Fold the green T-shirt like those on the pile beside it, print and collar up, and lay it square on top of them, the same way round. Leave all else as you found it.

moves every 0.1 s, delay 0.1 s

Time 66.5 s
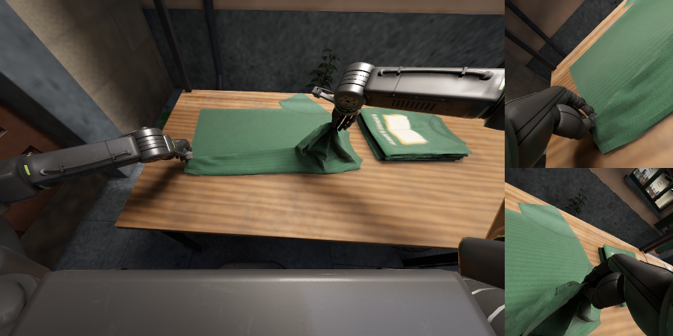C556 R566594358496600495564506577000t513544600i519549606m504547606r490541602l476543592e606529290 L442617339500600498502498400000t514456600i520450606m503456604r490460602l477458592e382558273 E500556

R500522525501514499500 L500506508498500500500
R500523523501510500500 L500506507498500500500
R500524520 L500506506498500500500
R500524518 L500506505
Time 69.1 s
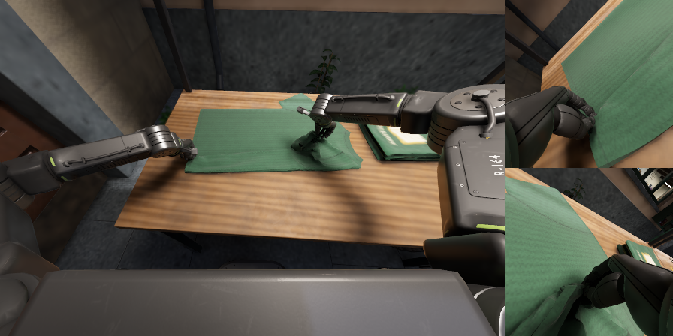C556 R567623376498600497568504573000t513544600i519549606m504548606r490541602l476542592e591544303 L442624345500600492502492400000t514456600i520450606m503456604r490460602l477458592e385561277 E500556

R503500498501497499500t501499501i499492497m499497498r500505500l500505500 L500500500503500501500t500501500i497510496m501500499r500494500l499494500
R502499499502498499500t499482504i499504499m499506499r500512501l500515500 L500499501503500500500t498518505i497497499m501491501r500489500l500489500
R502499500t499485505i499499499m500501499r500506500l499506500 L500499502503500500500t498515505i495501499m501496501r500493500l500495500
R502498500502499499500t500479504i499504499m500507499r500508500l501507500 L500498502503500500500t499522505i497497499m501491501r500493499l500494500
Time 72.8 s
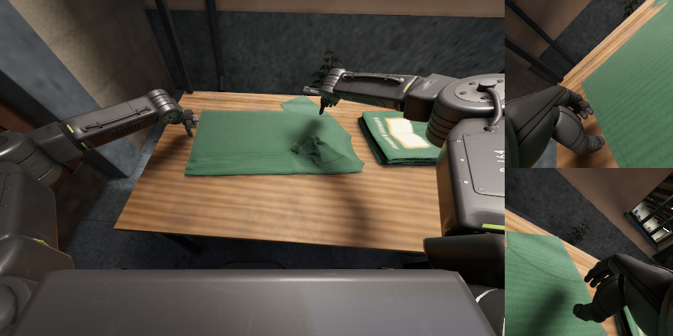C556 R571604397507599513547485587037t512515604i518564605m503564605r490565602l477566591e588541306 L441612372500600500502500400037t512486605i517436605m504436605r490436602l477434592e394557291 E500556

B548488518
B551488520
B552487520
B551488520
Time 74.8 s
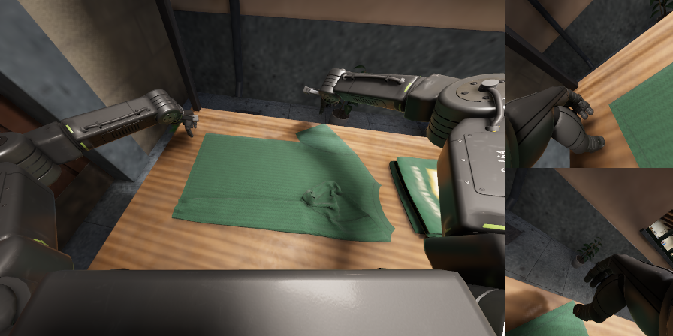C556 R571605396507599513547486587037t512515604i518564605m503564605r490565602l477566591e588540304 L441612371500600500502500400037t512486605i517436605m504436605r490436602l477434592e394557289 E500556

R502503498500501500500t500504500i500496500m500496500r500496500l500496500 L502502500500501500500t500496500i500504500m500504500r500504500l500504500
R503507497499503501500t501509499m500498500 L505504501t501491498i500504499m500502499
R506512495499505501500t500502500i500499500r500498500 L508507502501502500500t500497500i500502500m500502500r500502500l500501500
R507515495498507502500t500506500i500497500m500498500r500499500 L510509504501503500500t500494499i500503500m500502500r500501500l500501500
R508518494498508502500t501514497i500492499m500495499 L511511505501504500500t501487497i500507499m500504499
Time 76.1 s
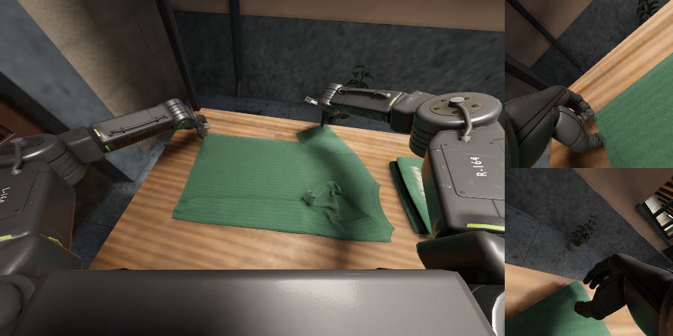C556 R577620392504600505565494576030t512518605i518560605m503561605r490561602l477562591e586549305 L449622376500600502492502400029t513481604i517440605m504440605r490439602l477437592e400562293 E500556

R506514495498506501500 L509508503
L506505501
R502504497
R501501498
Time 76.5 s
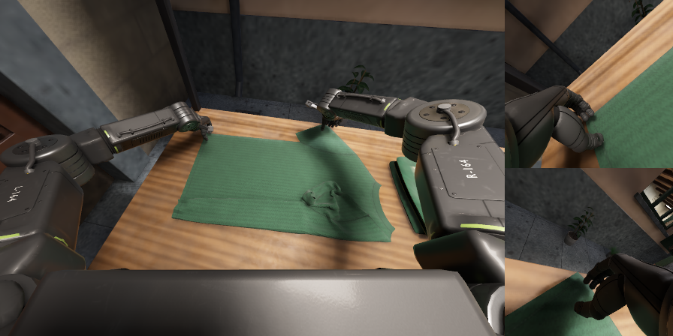C556 R579625391503600503570496571030t512518605i518560605m503561605r490561602l477562591e585552306 L452625377500600503489503401029t513481604i517440605m504440605r490439602l477437592e403564295 E500556

hold
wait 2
R500500499 L500500500
R502501499500501500500 L500502500
R503503500500502500500 L500504501
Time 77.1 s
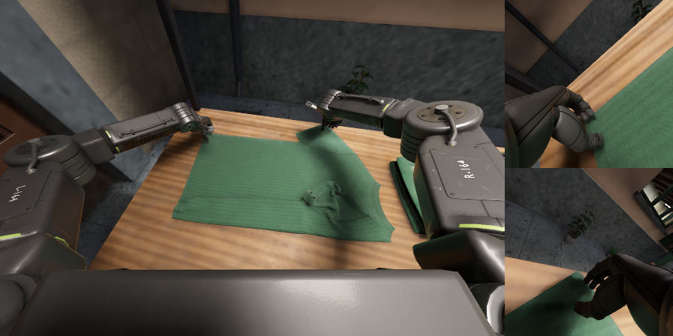C556 R580625391503600502570496571030t512518605i518560605m503561605r490561602l477562591e585552306 L452625377500600503488503401029t513481604i517440605m504440605r490439602l477437592e403564295 E500556

R504504500 L500505501501501500500
R504505501500502501500 L500505502
R504505501500502501500 L500505502
R504505500500502500500 L500505501
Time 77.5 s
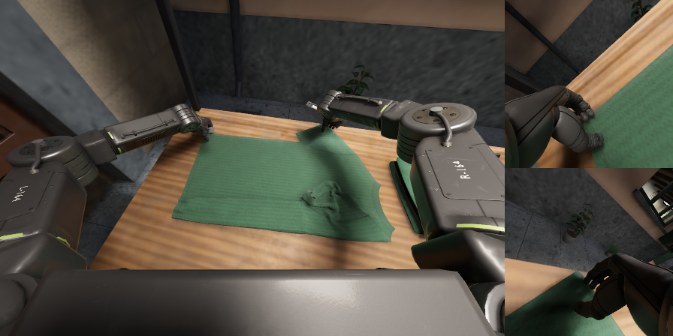C556 R581627391502600502572497569030t512518605i518560605m503561605r490561602l477562591e584553306 L452627378500600504488504401029t513481604i517440605m504440605r490439602l477437592e404565295 E500556

hold
L500502500
hold
hold
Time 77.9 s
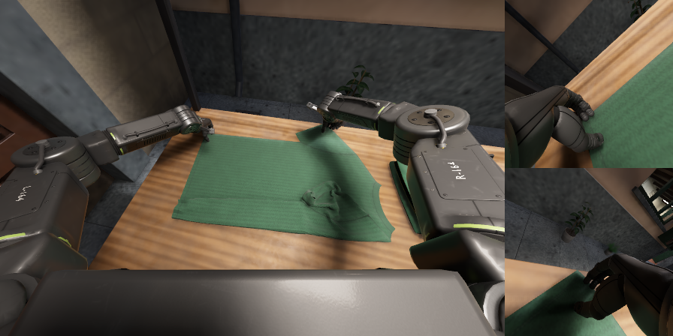C556 R582628392502600502573497568030t512518605i518560605m503561605r490561602l477562591e583555306 L452628378500600504488504401029t513482604i517440605m504440605r490439602l477437592e404565295 E500556

hold
R500500499
L500500499
R500501499 L500501499t500499500
R500502499 L500502499
R500503499 L500503499
R500503499t501501499
L500502499
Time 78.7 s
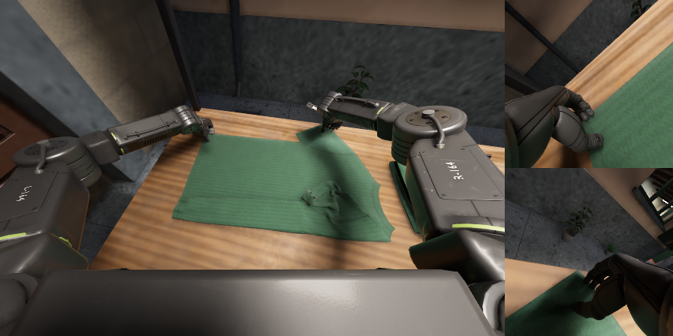C556 R582628392502600502573497568030t512518605i518560605m503561605r490561602l477562591e582555307 L452628379500600504488504401029t513482604i517440605m504440605r490439602l477437592e405566296 E500556

hold
R500502499t500503500i500498500m500498500r500498500l500499500 Lt500498500i500502500m500502500r500502500l500502500
R500502498t501506500i500497500r500494500l500495500 Lt500493499i500503500m500502499r500506500l500506500
R499502498t501513498i500494499m500497499 L499502498t501486497i500506499m500504499
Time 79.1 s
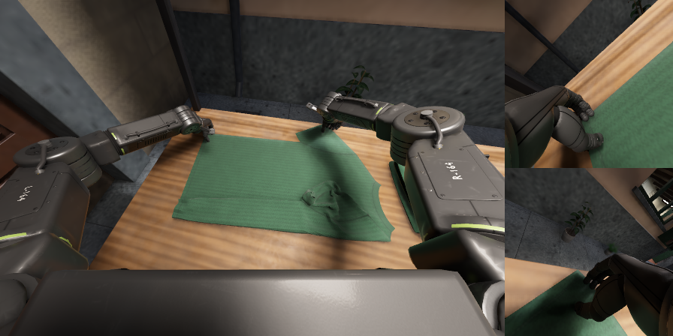C556 R582628392502600502573497568029t512518604i518559605m503560605r490560602l477561591e582556307 L453628379500600504488504401028t513481604i517441605m504441605r490440602l477438592e405566296 E500556

R499502498t502518496i499492498m500495499r500495500l500495500 L499501497t502481495i500508498m500505498r500505500l500505500
R499502498t502517495i499492498m500495499r500497500l500497500 L499501497i500507498m500505499r500503500
R498502497t501512496i500494498m500495499r500497500l500497500 L500501497t501490497i500506499m500504499r500503500l500503500
R498501496i500495499m500496499r500497500l500497500 L500500496t500495499m500503500r500503500l501503500
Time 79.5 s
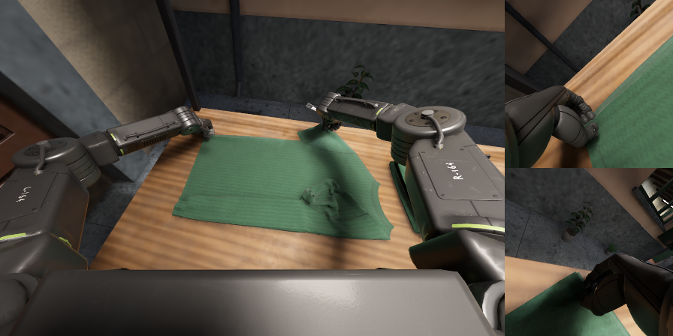C556 R581629392502600502573497568006t514534601i517551603m503555604r490554602l476556591e582556307 L452629378500600504488504401005t514465600i517448603m504446604r490446602l476444592e404566295 E500556

Rt500504500m500497500r500497500l500497500 L500500496i500504499m500503500
R498501496i500497500 L500501496t500495499i500505499m500503500r500503500l500503500
Rt500504499i500496499m500497500r500497500l500497500 L500501497t500495498m500503500l500503500
R498502496t500504499i500495499m500497500r500497500l500497500 L500501497t500495498i500506499m500503500r500503500
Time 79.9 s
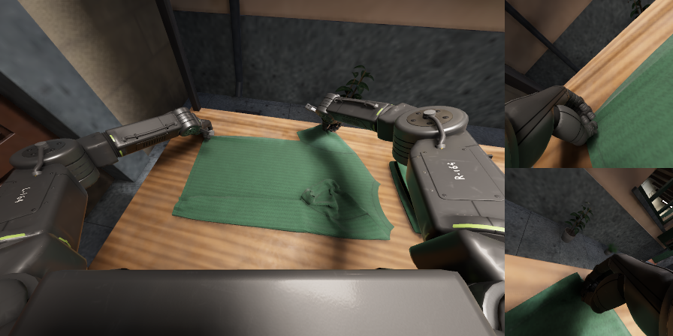C556 R581629391503600502573496568001t514538601i517550604m503552604r490551602l476553591e583555306 L452629377500600504488504401002t514463601i517449604m504449604r490449602l477448592e404566295 E500556

R498502496t500505499i500494499m500496500r500497500l501497500 L500502496t500494498l500502500
R497502496 L500502496m500503500r500502500l500502500
Rt500506498i500493499r500498500l500498500 L499502496t500493497i500507498m500503499r500502500l500502500
R497503497t500506497i499492498m501497499r500497500l500497500 L499502496t500492497
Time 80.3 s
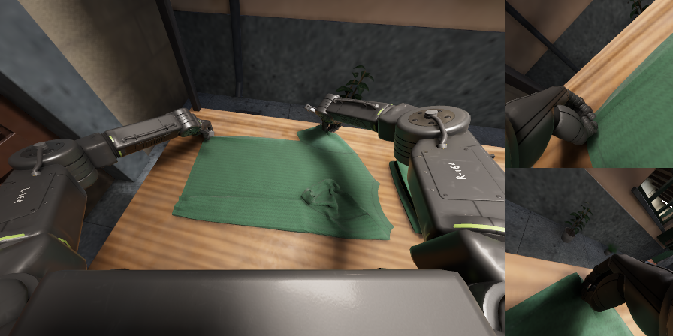C556 R580629391503600503573496568000t514538601i518550604m503549604r490548602l477549591e583555307 L452629377500600504488504401001t514463601i518450604m504450604r490452602l477450592e403566295 E500556

R497503497t500507497m501497499 Lm500503499l500501500
R497503497i499491497m500497499 L499502497r500501500
R497502497r500499500 L500502497i499508498m500503499l500501500
Rr500499500l500499500 Lr500501500
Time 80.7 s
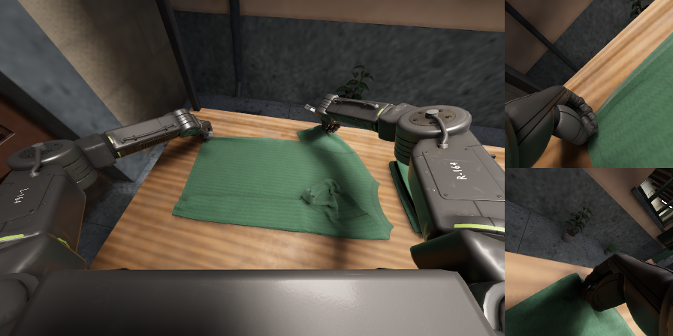C556 R580629390503600503573496568000t513539601i517549605m504547604r490545602l477547591e583555307 L452629376500600504488504401001t514463601i518450604m504450604r490453602l477452592e403566294 E500556

Rt501507497 Lm500504499
Rm500498500 Lr500501500l500501500
Lt500491496i500508497
Lr500501500
Rt501508497i500491497m501498499r500499500 Li500509497
hold
Rl500499500
Rm500497499
Ri500490497
hold
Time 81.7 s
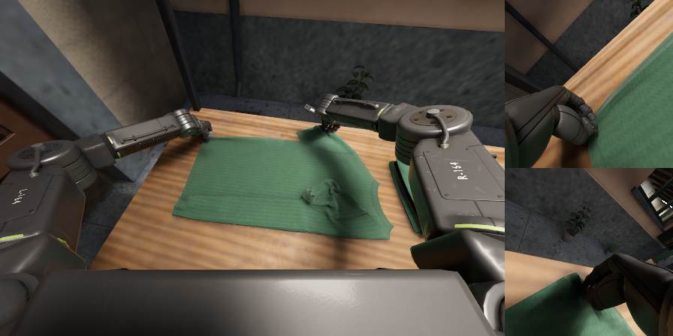C556 R579629390503600502573496568000t514539601i518549605m504546604r490544602l477545591e583555307 L452629376500600504488504401000t514464602i517450605m504451604r490455602l477453592e402566294 E500556

R499501498
R499496498500498501500t501509496r500499500 L499501499
R498490497500497501500m500497499l500499500 L500499498
R498483495500495501500 L500497497
R498477493500494500500 L500495496500500499500
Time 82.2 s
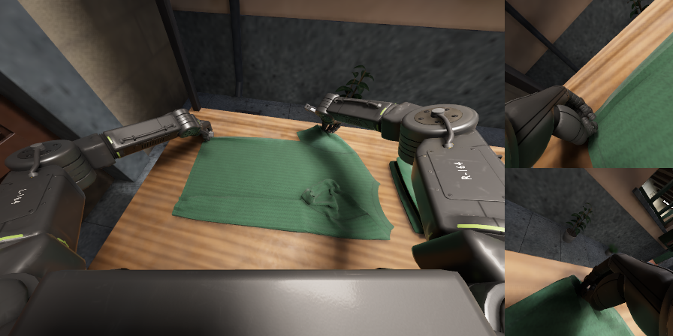C556 R579627389502600502572497570000t514539602i519548605m504546604r490543602l477545591e585554306 L452628375500600504488504401000t514464602i518450605m504451604r490455602l477453592e402566294 E500556

R498473491500493500500i498491497 L499494496
R498470489500492500500 L499492495m500504499
R498469487500491500500m500497499 L500491495l500501500
R497468485500490500500i500490496r500499500 L500490495t500490496r500501500
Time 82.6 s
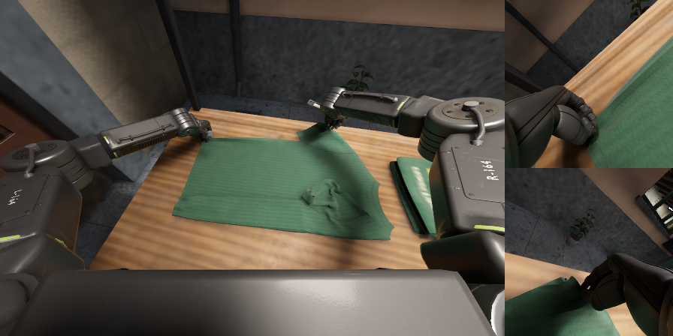C556 R579619387502600503566496575000t513539602i517548605m503545604r490543602l477544591e590549303 L452627374501600504488504401000t514464602i518450605m503452605r490455602l477453592e401566293 E500556

R497467483500489501500t501510496e522479485 L500490494501499500500
R497466480500489501500e522478484 L500490493
R496466477499487501500t501510496l500499500 L499489491502500500500
R496465473499486500500 L499488490502500500500
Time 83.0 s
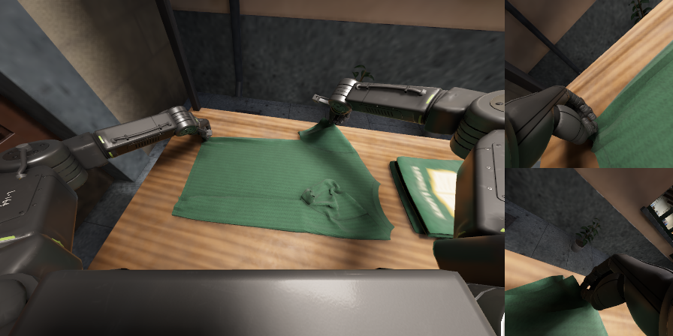C556 R578609382501600503557496582000t513539602i519547605m503545604r490542602l477544591e598542298 L452624373501600505488505401000t514464602i518450605m503452605r490456602l477454592e400564292 E500556

R495465468499485500500 L499488489502500500500
R495466465500485500500 L499488488503500499500
R495469462500485500500 L499489487
R495473461500485500500 L498490486503500499500
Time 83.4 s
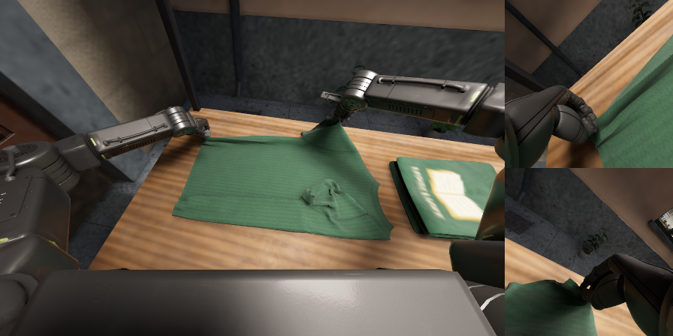C556 R576599373501600504544496590000t513539602i519547605m503545604r490542602l477543591e606537290 L452621370501600508488508401000t514464602i518450605m503452605r490456602l477454592e397563290 E500556

R494478462499485500500e523494470 L498492486503500500500
R494483463499485500500e521494470 L498493486503500500500
R495487464499485501500 L499494486503500500500
R495490465499486501500 L499495486503500499500
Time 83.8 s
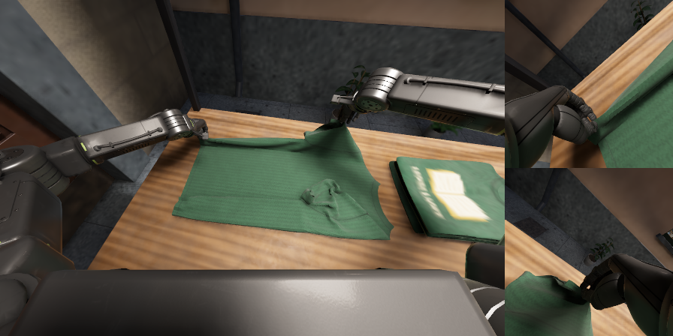C556 R575592362501600504529496596000t513539602i519547605m503545604r490542602l477543591e615534281 L451618366502599511488511401000t514463602i518450605m503452605r490456602l477454592e394563287 E500556

R496491466499486501500 L498496486503500499500
R496492468500487500500 L498496487503500499500
R496494470500488500500 L498497488
R496495472500489500500 L498498488502500500500
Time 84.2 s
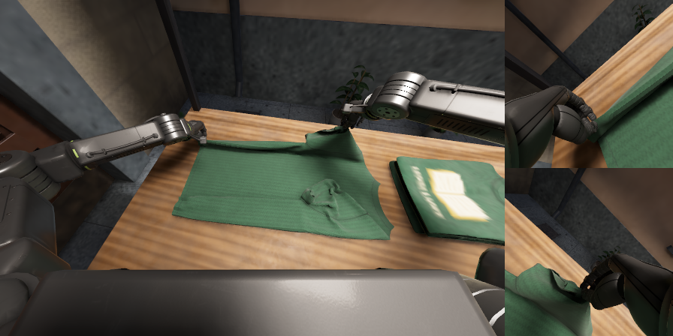C556 R574590352500600504515496599000t513539602i519547605m503545605r490542602l477543591e620535272 L451617363502599514488514402000t514463602i518450605m503452605r490456602l477454592e391563284 E500556

R497497475499490500500 L498498489502500500500
R497498479499492500500 L498499491502500500500
R498499485 L499499494
L500499496
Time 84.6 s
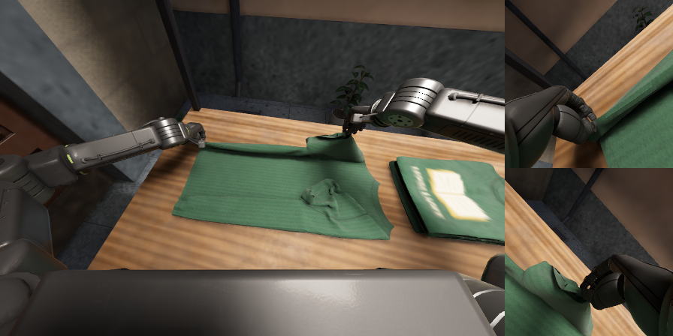C556 R573589345500600504505496600000t513539602i519547605m503546605r490542602l477543591e624537265 L450616360502599516488516402000t514463602i518450605m503452605r490456602l477454592e389563282 E500556

hold
hold
hold
hold
hold
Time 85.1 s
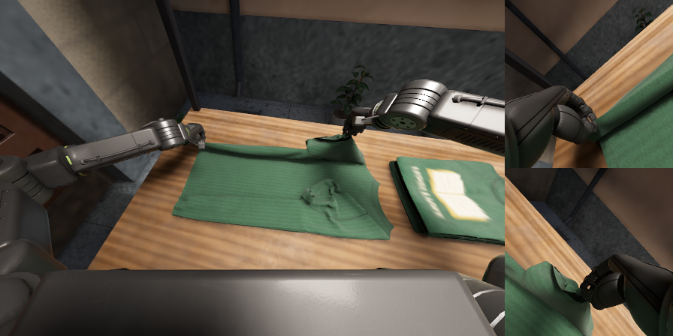C556 R573589343500600503504497600000t513539602i519547605m503546605r490542602l477543591e624538264 L451616359502599516488517402000t514463602i518450605m503452605r490456602l477454592e389563281 E500556

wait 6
R499499495500497500500 L499500498501500500500
R499500491500495500500 L499500496
R498500486500493500500 L499500495502500500500
R498501482499491500500 L499499494
R497502479499490500500 L499500493502500499500
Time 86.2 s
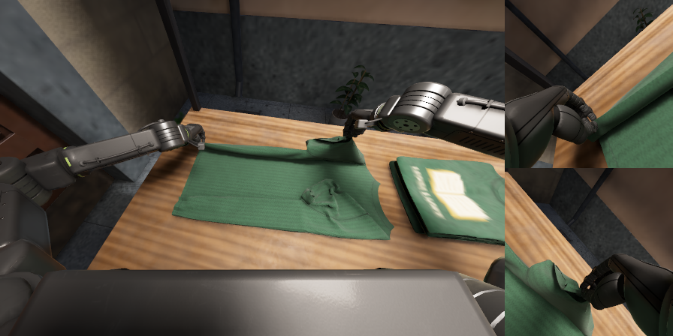C556 R572589341500600503499497600000t513539602i519547605m503546605r490542602l477543591e625538262 L450616358502598518488518402000t514463602i518450605m503452605r490456602l477454592e388563281 E500556

R497503478498488500500 L499500492502500499500
R497505476498487500500 L499500492503500500500
R497506475498487500500 L500500492503500500500
R497507474499486500500 L499500492503500500500
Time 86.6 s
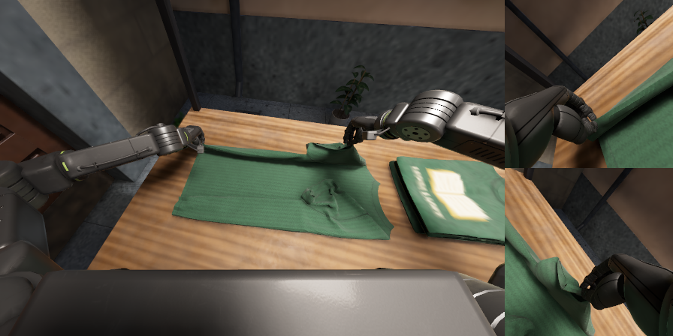C556 R572590334500600501486499599000t513540602i519547605m503546605r490542602l477543591e627541256 L450616357503598520488520403000t514463602i518450605m503452605r490456602l477454592e387564279 E500556

R496508473499485500500 L499501491503500500500
R496511472499485500500 L499502491503500499500e496500494
R496514471499485500500 L499503491504500499500e496500494
R496519470499485500500 L499504491504500499500
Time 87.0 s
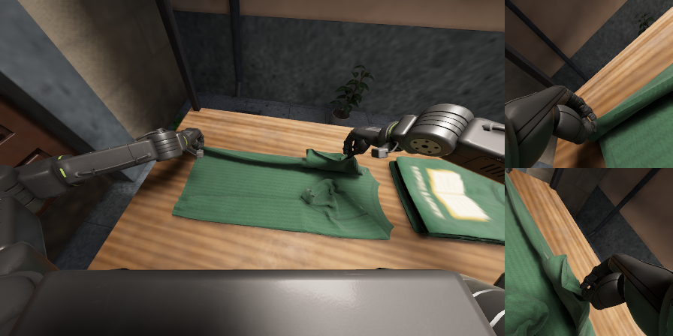C556 R571593327500600501471499596000t513540602i519547605m503546605r490542602l477543591e629544249 L450617354503597523489523403000t514463602i518450605m503452605r490456602l477454592e386565277 E500556

R496523470500485500500 L499505490504500500500
R496525471500485500500 L498506491504500500500
R496526473500485500500 L498507491504500500500
R497526475500486500500 L499506492
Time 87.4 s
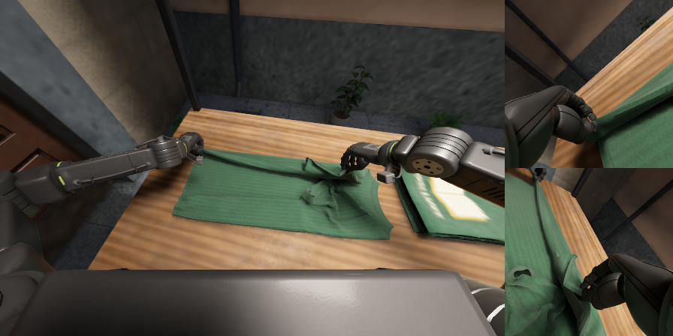C556 R570600318500600500456500590000t512540601i519546605m503546605r490542602l477543591e630548242 L450619352503596527489528405000t514463602i518450605m503452605r490456602l477454592e385565275 E500556

R497525478501488501500 L499507493503500499500
R498524480501489501500 L499506494503500499500
R498524482502491501500 L499507494
R499523483502492501500 L499507494503500500500
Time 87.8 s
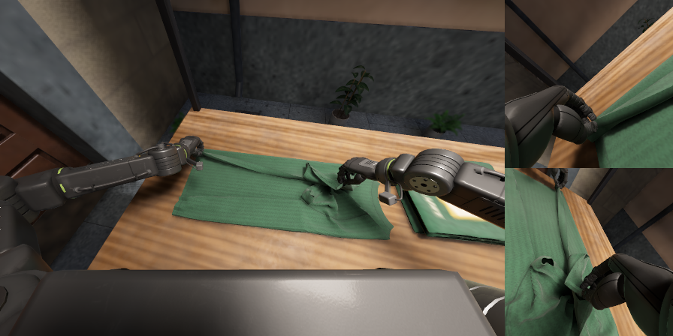C556 R569608311499600501445499583000t512540601i519546605m503546605r490542602l477543591e630550236 L450621350504595530489531405000t514463602i518450605m503452605r490456602l477454592e384567273 E500556

R499523485502492501500 L499506495
R499521487501493501500 L499506495502500500500
R499520489501493501500 L499505496502500499500
R499517491501494501500 L499505497
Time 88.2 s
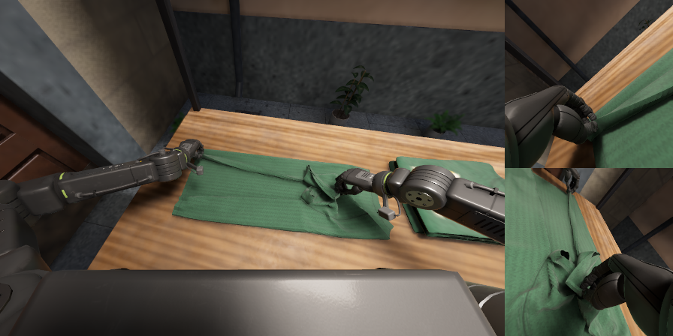C556 R569615307498600503438496578000t512540601i519546605m503546605r490542602l477543591e630551233 L449623349504594533489533406000t514463602i518450605m503452605r490456602l477454592e384568272 E500556

R499515493501495501500 L500505497
R499510495 L500503498501500500500
hold
R500502498
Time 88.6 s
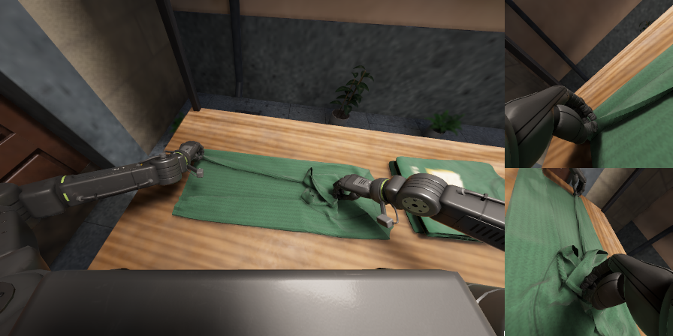C556 R568620305497600504434495575000t512540601i519546605m503546605r490542602l477543591e630551233 L449624348504594534489534407000t514463602i518450605m503452605r490456602l477454592e384569271 E500556

hold
hold
hold
R500499499
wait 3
R501501500 L499500499498500500500
R502502500 L499500499495500501500
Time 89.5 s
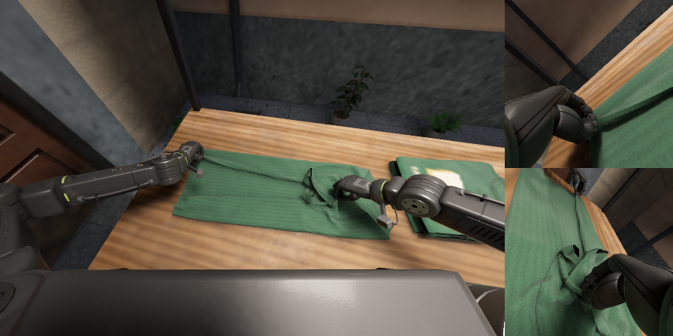C556 R568620305497600504434495575000t512540601i519546605m503546605r490542602l477543591e630551233 L449624348504594534489534407000t514463602i518450605m503452605r490456602l477454592e384570271 E500556

R504504500 L499501498491500501500
R505505501501500500500 L499501498489500502500
R505505501 L499501498488500502500
R504505500 L499501498489500501500
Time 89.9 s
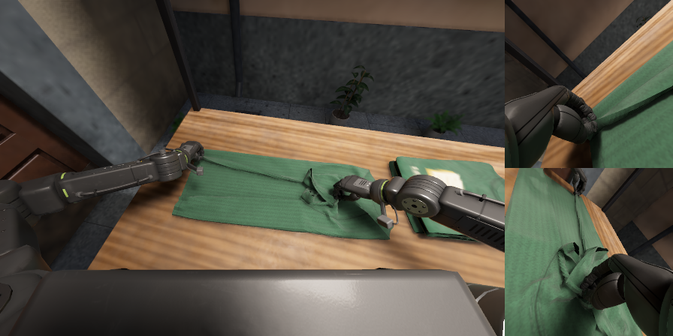C556 R569621305496600504434495575000t512540601i519546605m503546605r490542602l477543591e630551233 L449625348503596527489527404000t514463602i518450605m503452605r490456602l477454592e384568273 E500556

R503503499t502504498i499495498m500498499r500502500l500503501 L499501498491500501500t500495498i500506498m500502499r500498500l500498500
R502501498499500499500t501496502i499500500m500501500r500506500l499506501 L499500497493500501500t499504501i500501500m500498500r500494500l500495500
Rt501485503i499508500m500508500r500509500l500510500 L499499496493500501500t499511502i500496500m500494500r500490500l500494500
R501499497498500498500t501488503i499504500m500504500l501505500 L499499496493500501500t499510502i500497500m500496500r500493500l501494500
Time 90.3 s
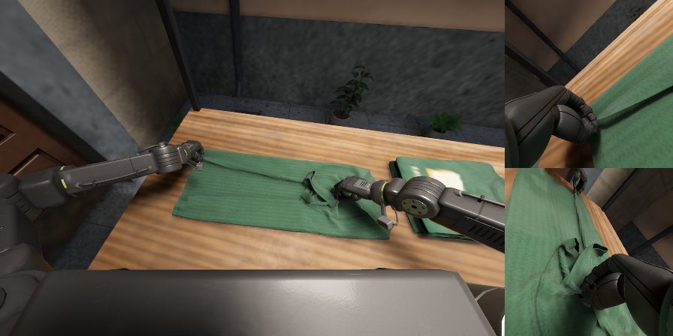C556 R571623306497600504434495575000t512539602i518547605m503547605r490543602l476546592e630551233 L449626347502599517488517402001t514464602i518450605m503451605r490454602l477452592e385567275 E500556

R502499497498500498500t501485501i499508500m500508500r500508500l501507500 L499499495492500501500t499513502i500493500m500493500r500492500l500492500
R502498496498500498500t500495500i500502500m500502500r500504500 L499500495491500501500t499505501i500497500m500497500r500497500l500495500
R502498496498500498500t500493500i500507500m500507500r500508500l500509500 L499499495491500501500t500507500i500494500m500494500r500494500l500493500
R502498496497500498500t500498500i500502500m500502500r500504500l500505500 L499499495491501501500t500502500i500497500m500498500r500498500l500497500
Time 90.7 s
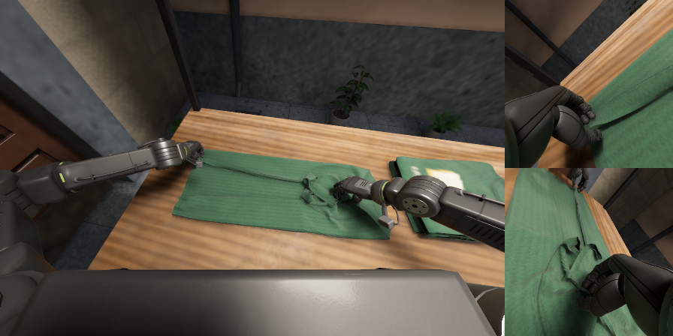C556 R571623305499600502434498575017t513524604i517554605m503554605r490553602l477554592e630551233 L449626346501600509488509401019t513477604i518445605m503445605r490444602l477444592e385565276 E500556

R501499496497500498500t500493500i500507500m500507500r500508500l500508500 L499500494491500501500t500506500i500494500m500494500r500494500l500494500
R501499497498500498500t500497500i500503500m500502500r500503500l500503500 L499500495492500501500t500502500i500498500m500498500r500498500l500497500
R501499497498500498500t500493500i500507500m500507500r500507500l500507500 L499500495493500501500t500506500i500494500m500494500r500494500l500494500e502493506
R501498497 L499499496494500501500e502495505
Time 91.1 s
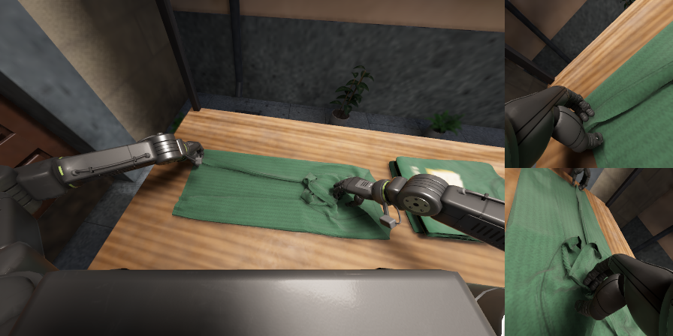C556 R572622304500600499434501575028t513519604i518559605m503559605r490560602l477562592e630551232 L448626344500600499488499401029t512481604i518440605m503440605r490439602l477438592e386564277 E500556

R501497497499500499500 L498499495495500501500e501496503
R502495497 L498499494e500497501
R502493497499500499500 L498499492498500500500
R502491497 L498499490
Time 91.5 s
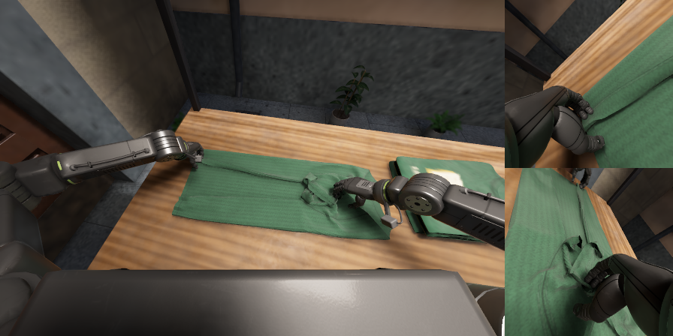C556 R572622303502600498434503575037t513515604i517564605m503564605r490564602l477566592e629551232 L448625343499600493488493401037t512485604i518436605m503436605r490435602l477434592e386563278 E500556

R502489497 L498498488499500500500
R502488497 L498498487498500500500
R501486498 L498497487
R501485499499500499500 L498496486498500500500
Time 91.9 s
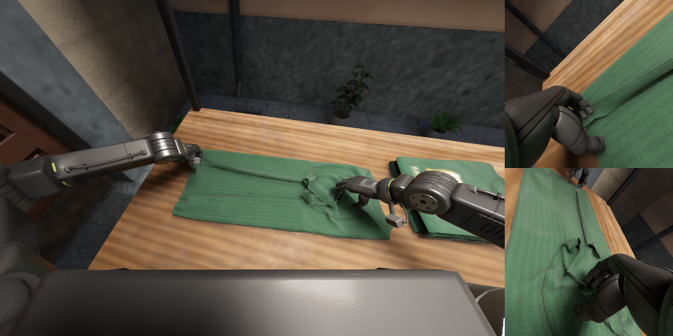C556 R573619303502600497434504575037t513515604i517564605m503564605r490565602l477566592e629551230 L447625340499600492488492401037t512485604i518436605m503436605r490435602l477434592e385562277 E500556

R500483502500500500500 L497493486499499500500
R501482506501500501500 L496491485501497500500
R502481512 L496487485502496500500
R503482518502500502500 L496483486502495500500
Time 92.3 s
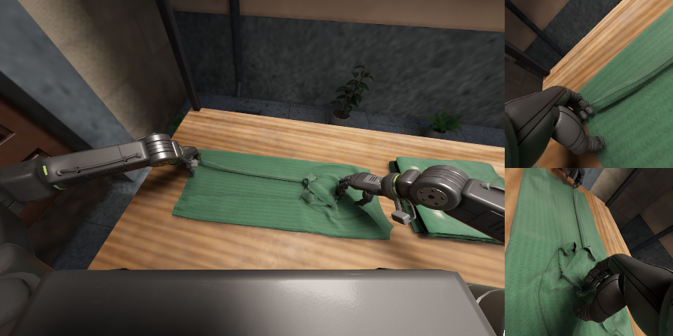C556 R573614303503600497434504575037t513515604i517564605m503564605r490565602l477566592e629551228 L447624336499600491489491401037t512485604i518436605m503436605r490435602l477434592e383561274 E500556

R503482522 L496481487502495500500
R503483524502500501500 L497480489502496500500
R503484524502500501500 L497481490502497500500
R503486521502500501500 L497483491502497500500
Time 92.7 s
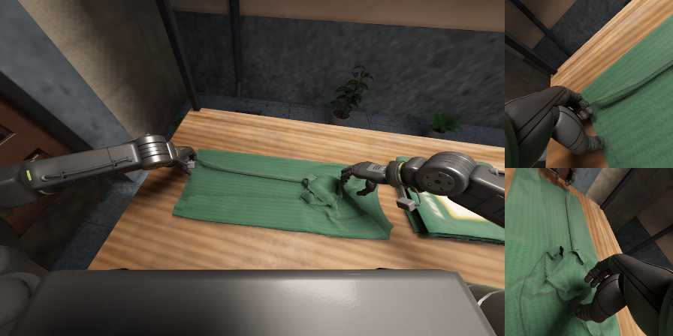C556 R574609309501600499434502575037t513515604i517564605m503564605r490565602l477566592e630550232 L446618332500600494494494400037t512485604i518436605m503436605r490435602l477434592e381559271 E500556

R502490514 L498488493
hold
R500497502
hold
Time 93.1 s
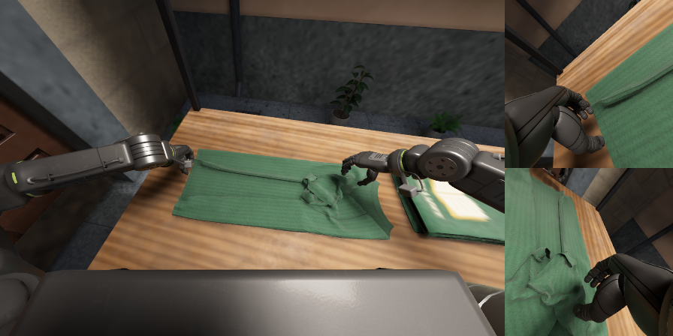C556 R575605315500600500434500575037t513515604i517564605m503564605r490565602l477566592e630549236 L445614330500600495497495400037t512485604i518436605m503436605r490435602l477434592e380558269 E500556

hold
hold
B499500504
B495498514
B489495529
